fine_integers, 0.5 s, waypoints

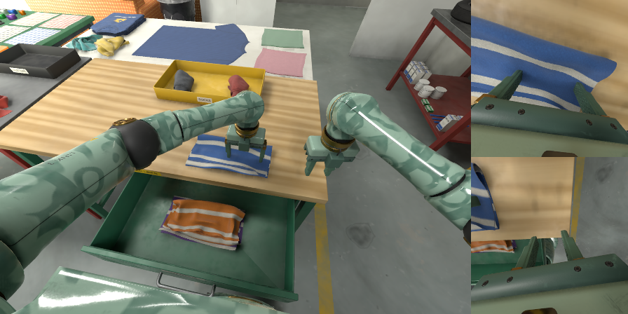R 482 -161 933, 0 0 -100, 16 -99 0, 44. L 553 55 865, 0 0 -100, -1 -100 0, 100. Base. Head 10 52. Camera 127 13 1406, 61 11 -79, 17 -99 0
48184,-16056,93279,-31317,-2475,-5,4434,55307,5513,86485,-31402,156,1,9952,0,0,0,1734,9071

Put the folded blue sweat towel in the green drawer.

48207,-16065,93263,-31316,-2485,-25,4434,55352,5854,89644,-31396,159,14,9960,0,-11,0,1730,9072
